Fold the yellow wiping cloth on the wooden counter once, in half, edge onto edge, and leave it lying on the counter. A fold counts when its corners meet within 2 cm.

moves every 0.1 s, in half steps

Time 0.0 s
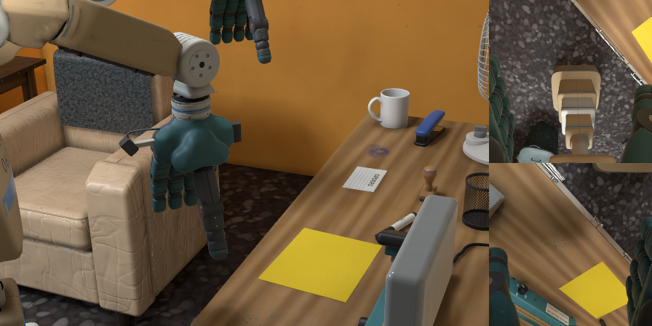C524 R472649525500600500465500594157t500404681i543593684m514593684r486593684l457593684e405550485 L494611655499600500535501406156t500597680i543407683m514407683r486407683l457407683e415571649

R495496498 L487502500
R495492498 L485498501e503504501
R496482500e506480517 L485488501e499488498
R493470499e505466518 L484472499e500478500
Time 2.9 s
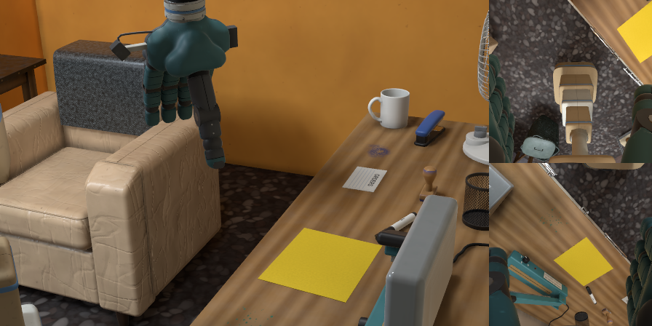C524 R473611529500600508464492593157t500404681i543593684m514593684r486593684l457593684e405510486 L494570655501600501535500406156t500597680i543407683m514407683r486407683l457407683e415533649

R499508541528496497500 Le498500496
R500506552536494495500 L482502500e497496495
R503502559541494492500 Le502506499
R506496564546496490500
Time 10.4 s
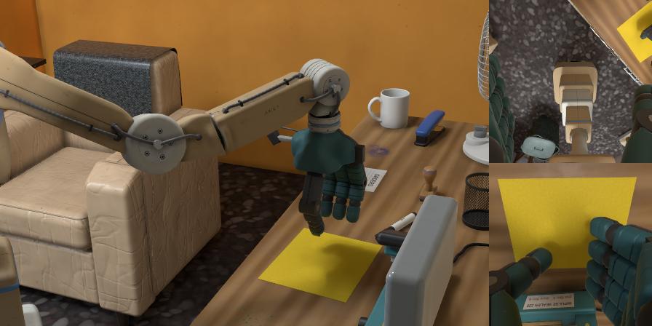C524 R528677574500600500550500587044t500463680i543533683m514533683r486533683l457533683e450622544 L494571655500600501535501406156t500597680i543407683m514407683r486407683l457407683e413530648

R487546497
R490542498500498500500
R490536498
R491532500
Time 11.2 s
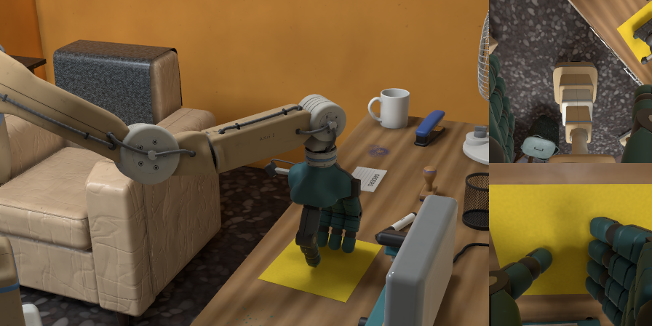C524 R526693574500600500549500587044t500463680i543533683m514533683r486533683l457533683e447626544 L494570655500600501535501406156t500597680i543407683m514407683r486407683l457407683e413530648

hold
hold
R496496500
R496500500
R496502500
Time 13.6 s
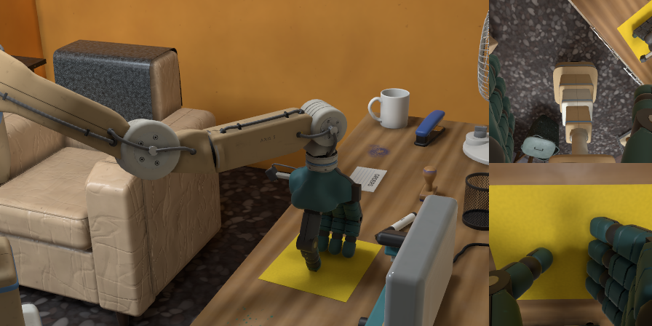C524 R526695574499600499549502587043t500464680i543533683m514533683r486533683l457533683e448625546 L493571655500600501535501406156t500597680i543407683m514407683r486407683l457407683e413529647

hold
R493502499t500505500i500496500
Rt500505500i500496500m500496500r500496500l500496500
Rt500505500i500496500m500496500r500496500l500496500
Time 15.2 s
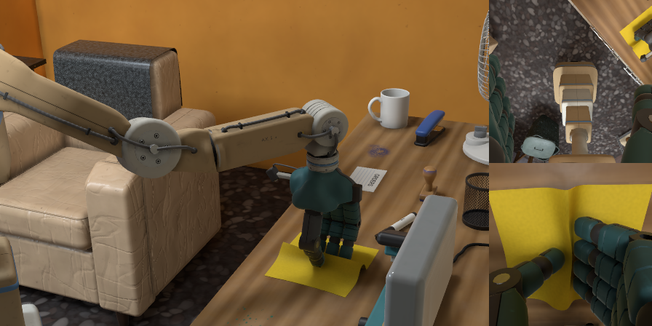C524 R526696574499600499549501587010t500479680i543515683m514515683r486515683l457515683e448624546 L493571655500600501535501406156t500597680i543407683m514407683r486407683l457407683e413529647

Rt500503500i500496500m500496500r500496500l500496500
Rt500503500i500496500m500496500r500496500l500496500
Rt500503501i500496501m500496501r500496501l500496501
Rt500503501i500496501m500496501r500496501l500496501
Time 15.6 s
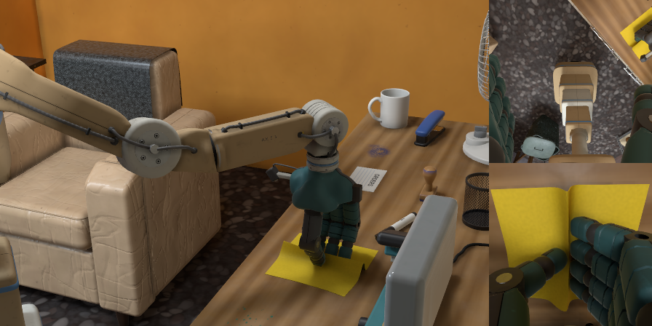C524 R526696574499600499549501587002t500483680i543510683m514510683r486510683l457510683e449624546 L493571655500600501535501406156t500597680i543407683m514407683r486407683l457407683e413529647

Rt500503500i500496500m500496500r500496500l500496500
R492504497t500504500i500495500m500495500r500495500l500495500
Rt500504499i500498499m500498499r500498499l500498499
Rt500511496i500495498m500495498r500495498l500495498
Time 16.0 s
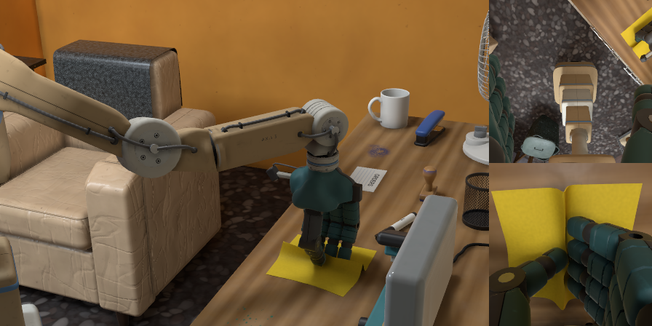C524 R526695574499600499549501587000t500483681i543507684m514507684r486507684l457507684e449624546 L493571655501600501535501406156t500597680i543407683m514407683r486407683l457407683e413529647

R492504497t500519492i500492496m500492496r500492496l500492496
Rt500520491i500491496m500491496r500491496l500491496
hold
hold
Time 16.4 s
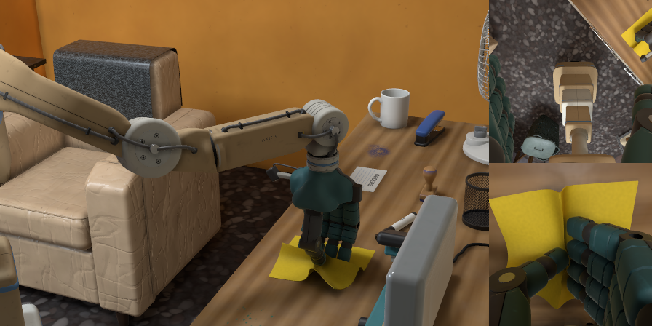C524 R526695574498600499549501587000t500484680i543506683m514506683r486506683l457506683e449624546 L493571655500600501535501406156t500597680i543407683m514407683r486407683l457407683e413529647

hold
hold
hold
R495484498503500496500
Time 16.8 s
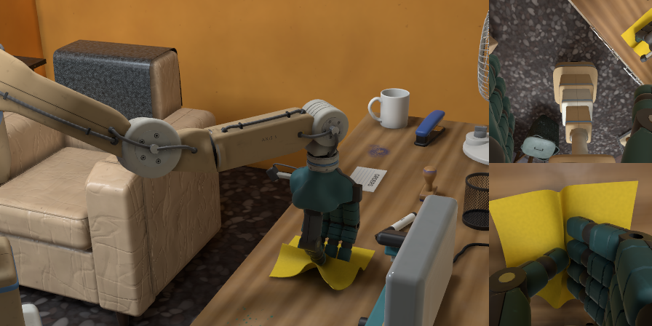C524 R526695574498600499549501587000t500484680i543506683m514506683r486506683l457506683e449624546 L493571655500600501535501406156t500597680i543407683m514407683r486407683l457407683e413529647

R495470498507500492500
R497456499517500489500
R493446499523500488500
R493438499528500485500
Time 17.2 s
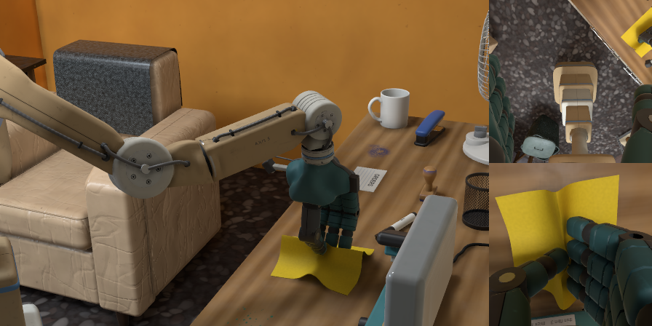C524 R527687574506599510549488587000t500485680i543506683m514506683r486506683l457506683e445631537 L494571655500600501535501406156t500597680i543407683m514407683r486407683l457407683e412529647

R494436501532498484500
R497440504534498483500
R499446507534500483500
R500456509534500483500
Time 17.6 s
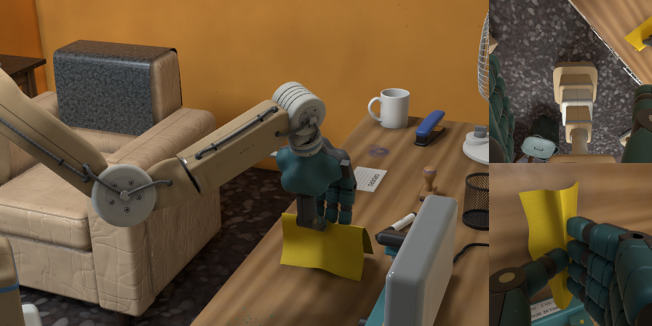C524 R527675575519592533545462581000t500485680i543506683m514506683r486506683l457506683e439636522 L494570655500600501535501406156t500597680i543407683m514407683r486407683l457407683e412529647

R499464507534500483500
R498476505532498484500
R498488505530498484500
R499496503525500487500
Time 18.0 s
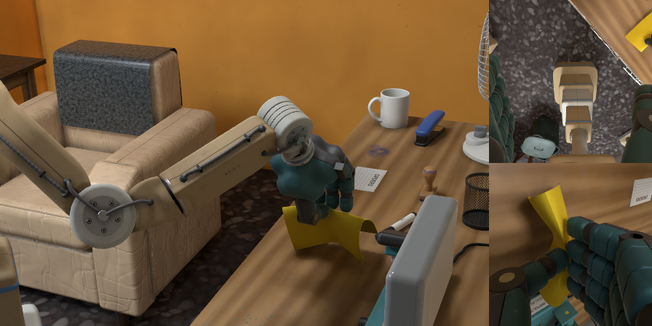C524 R527670576530579553538439569000t500485680i543506683m514506683r486506683l457506683e433639511 L494570655500600501535500406156t500597680i543407683m514407683r486407683l457407683e413529647

R498500501517500489500
hold
R496496502504500498500
L483502502
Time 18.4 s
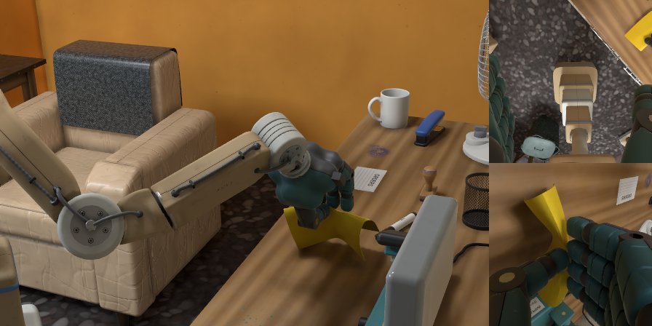C524 R528671576534573559535432564000t500485680i543506683m514506683r486506683l457506683e430641507 L494571655500600501535501406156t500597680i543407683m514407683r486407683l457407683e413529647

hold
hold
hold
R506496495500498487500
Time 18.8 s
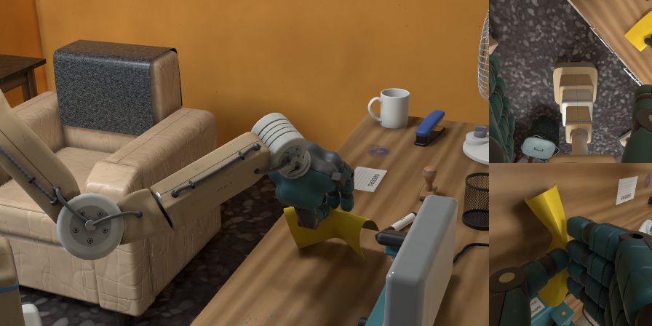C524 R528671576534573559535432564000t500485680i543506683m514506683r486506683l457506683e430641507 L494570655501600501535500406156t500597680i543407683m514407683r486407683l457407683e412528647

R514496488499496471500
R518496486501496466500
R518494486501498466500
R518494486501498466500
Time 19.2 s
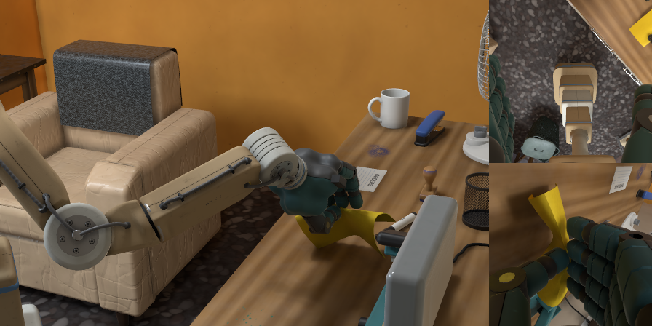C524 R532671573548564560517426565000t500485680i543506683m514506683r486506683l457506683e425644503 L494570655501600501534500406156t500597680i543407683m514407683r486407683l457407683e412528647

R519494488501496466500
R520496490501496466500
R517500489500498469500
R502512490499500480500
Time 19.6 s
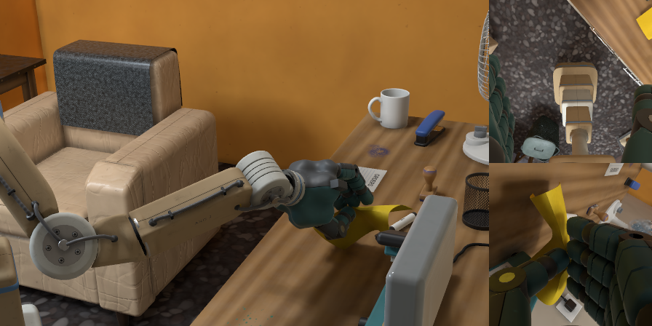C524 R537670570560551562497424565000t500485680i543506683m514506683r486506683l457506683e420646501 L494570655501600501535500406156t500597680i543407683m514407683r486407683l457407683e412528647

R488522495
R481528498
R480530497
R474526493
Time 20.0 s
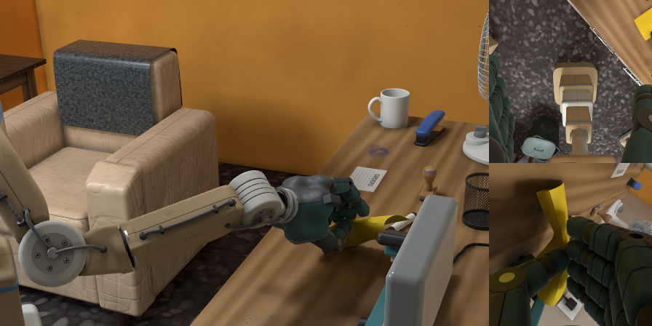C524 R535676569562549562494424565000t500485680i543506683m514506683r486506683l457506683e415649501 L494570655501600501535500406156t500597680i543407683m514407683r486407683l457407683e412528647

R467520488503500501500
R464518487504500503500
R463518485503500505500
R463514485505500509500
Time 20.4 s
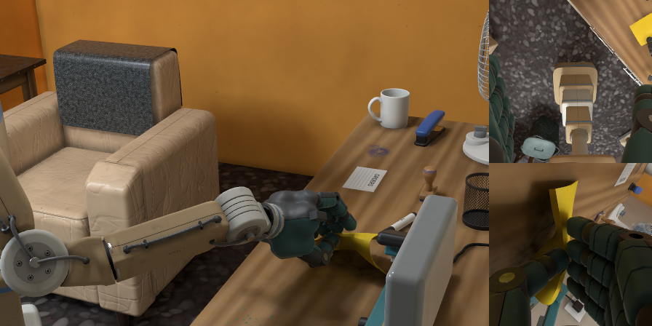C524 R528682566561549563496423564000t500485680i543506683m514506683r486506683l457506683e409651498 L493570655501600501535500406156t500597680i543407683m514407683r486407683l457407683e412528647

R462512483506500512500
R462512483506498512500
R465510484507498514500
R471508483509500518500
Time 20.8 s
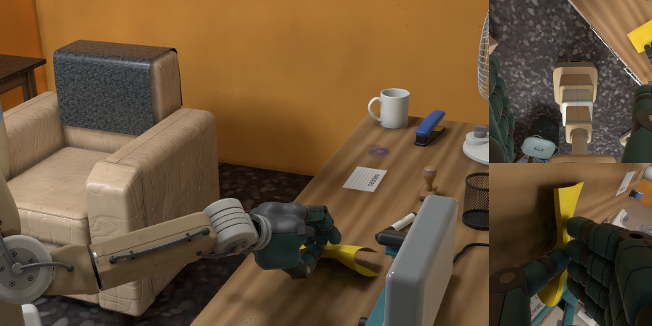C524 R520686562556551565504420560000t500485680i543506683m514506683r486506683l457506683e404650493 L493570655501600501535500406156t500597680i543407683m514407683r486407683l457407683e412529647

R479506486511500521500
R483506489512498523500
R485504488514498522500
R484506486514500522500
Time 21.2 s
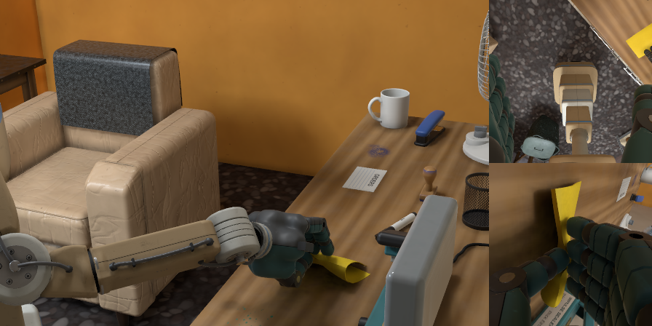C524 R516688559547553571517416552000t500485680i543506683m514506683r486506683l457506683e405648489 L493571655501600501535500406156t500597680i543407683m514407683r486407683l457407683e412529647

R483506489509500522500
R486504491496500518500
R493504495485500514500
R495506496478500514500
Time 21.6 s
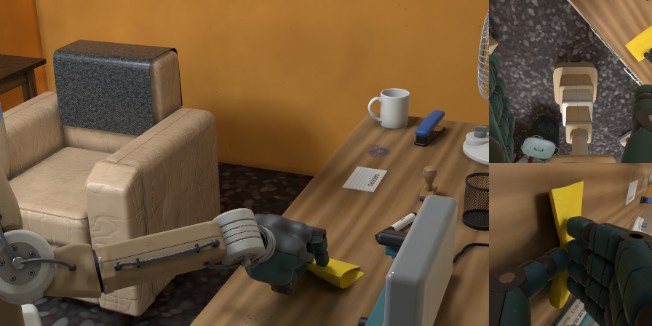C524 R514690557539560570529420553000t500485680i543506683m514506683r486506683l457506683e408646488 L493570655501600501535501406156t500597680i543407683m514407683r486407683l457407683e412528647

R495506496475500513500
R494502496477500512500t500513494i500497498m500497498r500497498l500497498
R494498496477500512500t500503498i500505499m500505499r500505499l500505499
R495496498475500513500t500496500i500510500m500510500r500510500l500510500
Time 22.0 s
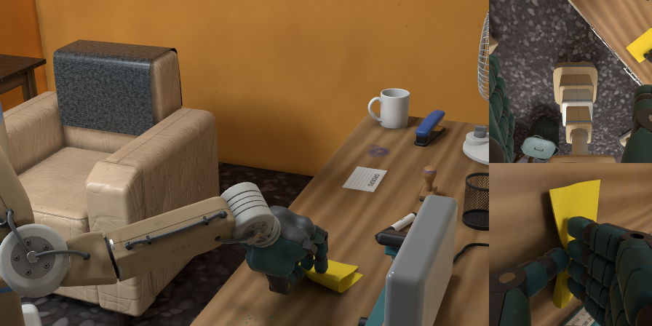C524 R513692555532575558536434566000t500485679i543508683m514508683r486508683l457508683e412645491 L493570655501600501535501406156t500597680i543407683m514407683r486407683l457407683e412529647

R496494497475500513500t500498501i500506500m500506500r500506500l500506500
R496494497473500514500t500492502i500508501m500509501r500509501l500508501
R494494496470500516500t500496501i500504500m500504500r500504500l500504500
R495492498471500517500t500491500i500508500m500508500r500508500l500508500
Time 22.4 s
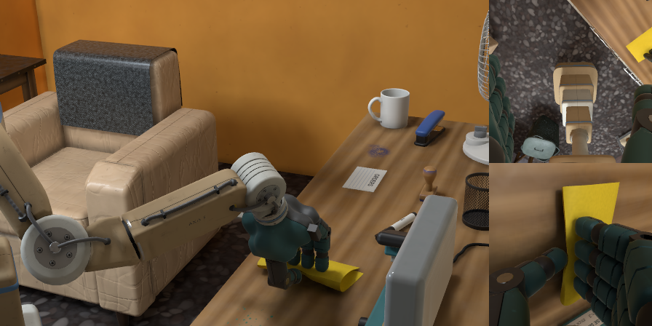C524 R512692554523588541543453577010t500481680i543517684m514517684r486517684l457517684e420645498 L494570655501600501535501406156t500597680i543407683m514407683r486407683l457407683e412528647

R496490497471500517500t500497500i500502500m500502500r500502500l500502500
R496490497470500516500t500493500i500506500m500506500r500506500l500506500
R495490498470502516500t500497500i500502500m500502500r500502500l500502500
R493490499470502516500t500492500i500507500m500507500r500507500l500507500
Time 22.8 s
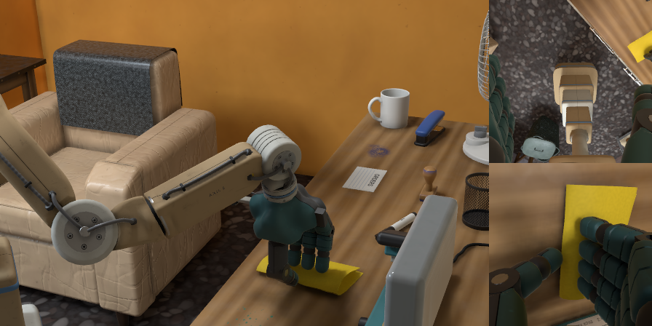C524 R512691553512597521548476585021t500476680i543522683m514522683r486522683l457522683e428643509 L494570655501600501535500406156t500597680i543407683m514407683r486407683l457407683e412528647

R495488498470500516500t500497500i500502500m500502500r500502500l500502500
R496490500472500516500t500493500i500506500m500506500r500506500l500506500
R497492504474500515500
R498494505475500513500i500504500m500504500r500504500l500504500
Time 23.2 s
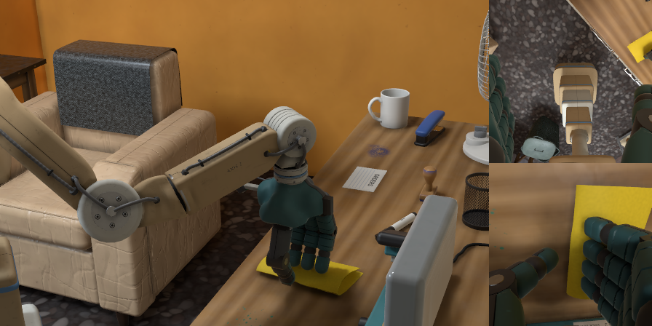C524 R512690552500600500549500587032t500470680i543527684m514527684r486527684l457527684e436640522 L494570655501600501534500406156t500597680i543407683m514407683r486407683l457407683e412528647

R497494504477500512500
R496496502486498507500
hold
R496496500499500498500
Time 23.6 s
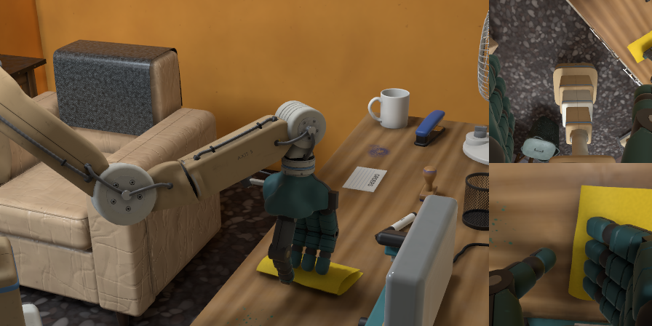C524 R512689553494599489548512587036t500468680i543529684m514529684r486529684l457529684e439638529 L494570655501600501534500406156t500597680i543407683m514407683r486407683l457407683e412528647

hold
hold
R496500502
R496508502
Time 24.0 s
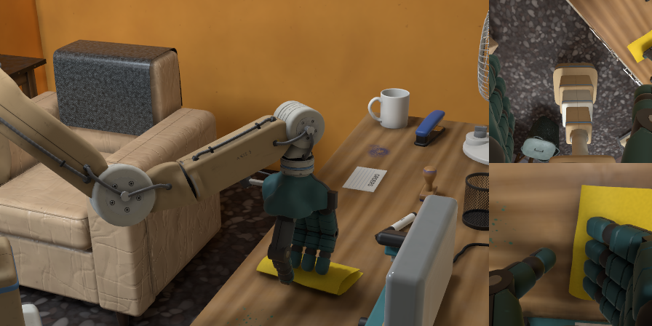C524 R512690552495599489548512587036t500468680i543529684m514529684r486529684l457529684e439638529 L494570655501600501534500406156t500597680i543407683m514407683r486407683l457407683e412528647

R496514500
R496514500
R496510500
R496506500
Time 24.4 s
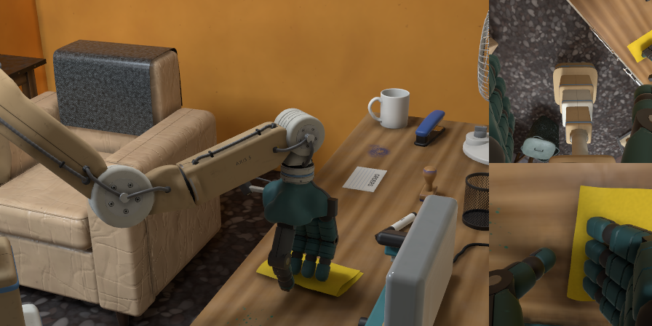C524 R511693552494599489548512587036t500468680i543529684m514529684r486529684l457529684e438639530 L494570655501600501535500406156t500597680i543407683m514407683r486407683l457407683e412528647

R496506500
R496504500
R496504500
hold
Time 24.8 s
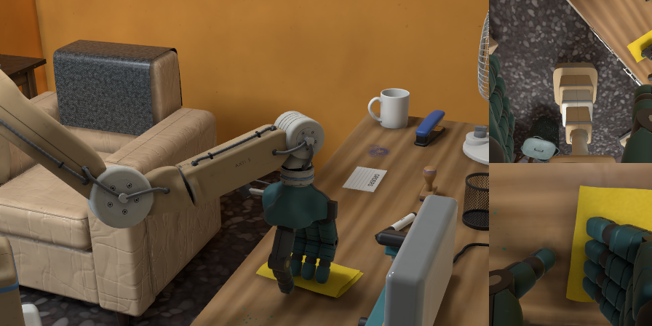C524 R511694552495599490548511587035t500468680i543529683m514529683r486529683l457529683e438639529 L494570655501600501534500406156t500597680i543407683m514407683r486407683l457407683e412528647

R495504498
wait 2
Ri500501500
hold
Ri500502501r500502501
R495504498
R496494500500500500500
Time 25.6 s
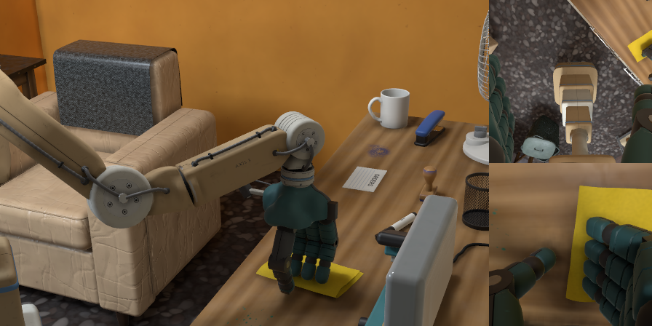C524 R512694552495599491548511587035t500468680i543529683m514529683r486529683l457529683e438639529 L493570655501600501535500406156t500597680i543407683m514407683r486407683l457407683e412528647

R496490500499500498500
R496482500500500496500r500501500
R493466499505500493500i500501500
R491452496508500489500t500495500i500505500m500504500r500505500l500504500
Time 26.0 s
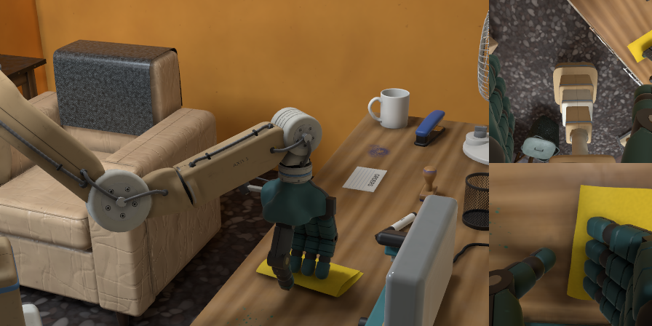C524 R511691552497600493549508587036t500468680i543530684m514530684r486530684l457530684e437640527 L494570655501600501534500406156t500597680i543407683m514407683r486407683l457407683e412528647

R486444489512500485500t500490500i500510500m500510500r500510500l500510500
R477438481516498483500t500488500i500511500m500511500r500511500l500511500
R467436467517498485500t500491500
R458438458515500486500
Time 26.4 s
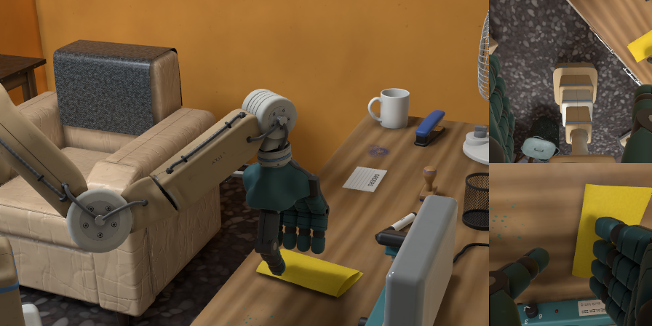C524 R508680549509600502548494588054t500460681i543539684m514539684r486539684l457539684e431642511 L494570655501600501534500406156t500597680i543407683m514407683r486407683l457407683e412528647

R450444451515500486500
R448456450513498486500
R449468452512498489500
R462478466511498495500
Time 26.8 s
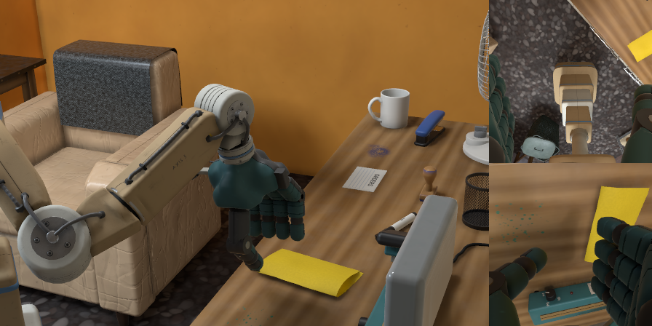C524 R497669538522597513546479586059t500456680i543541684m514541684r486541684l457541684e420636485 L493570655501600501535500406156t500597680i543407683m514407683r486407683l457407683e412528647

R481488485
hold
hold
hold
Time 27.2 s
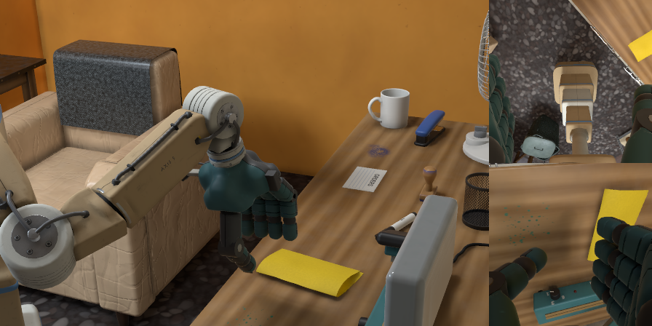C524 R495668536522596515545476586059t500456680i543541684m514541684r486541684l457541684e418633480 L493571655500600501535501406156t500597680i543407683m514407683r486407683l457407683e412529647

hold
R494496496
R494496496
hold
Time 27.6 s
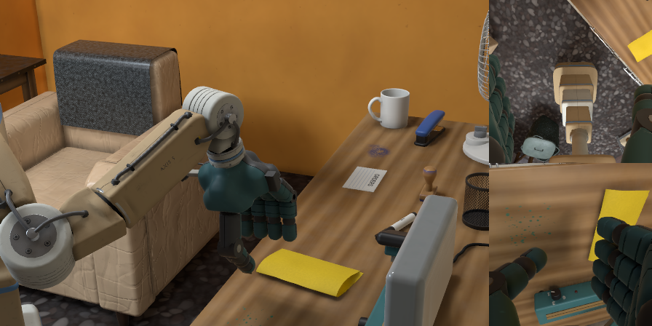C524 R495668535522596515545476586059t500456680i543541684m514541684r486541684l457541684e417633479 L493570655501600501535500406156t500597680i543407683m514407683r486407683l457407683e412528647

R498496501
hold
hold
hold
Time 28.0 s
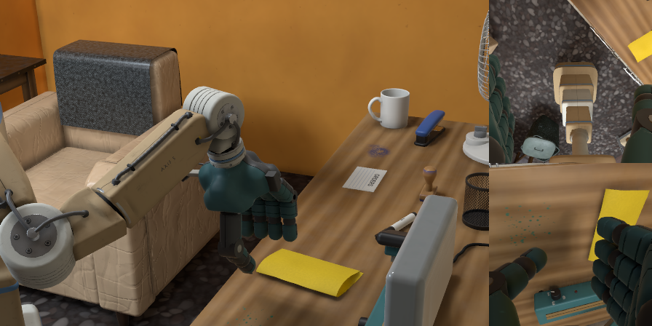C524 R495668535522596515545476586059t500456680i543541684m514541684r486541684l457541684e418633479 L493570655501600501535500406156t500597680i543407683m514407683r486407683l457407683e412529647

hold
hold
hold
hold
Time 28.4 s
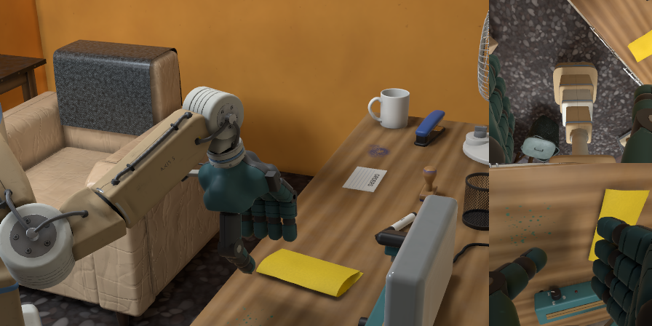C524 R495668535522596515545476586059t500456680i543541684m514541684r486541684l457541684e417633479 L493570655501600501535500406156t500597680i543407683m514407683r486407683l457407683e412528647

hold
hold
hold
hold
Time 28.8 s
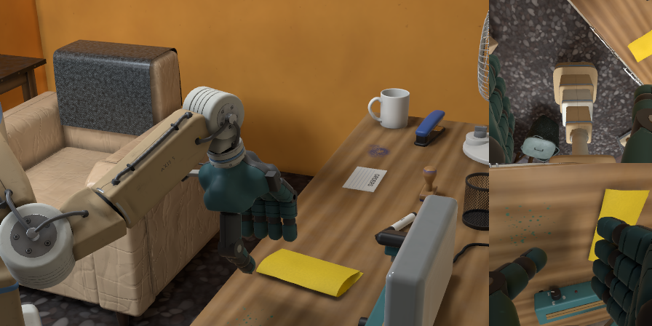C524 R495668535522596515545476586059t500456680i543541684m514541684r486541684l457541684e418633479 L493570655501600501535500406156t500597680i543407683m514407683r486407683l457407683e412528647

hold
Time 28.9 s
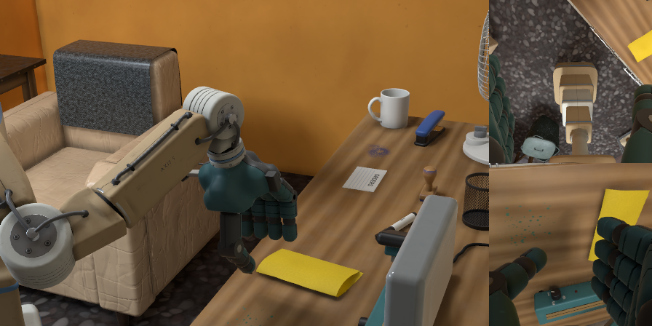C524 R495668535522596515545476586059t500456680i543541684m514541684r486541684l457541684e418633479 L493570655501600501535500406156t500597680i543407683m514407683r486407683l457407683e412528647

hold
hold
hold
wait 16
L485504501
done
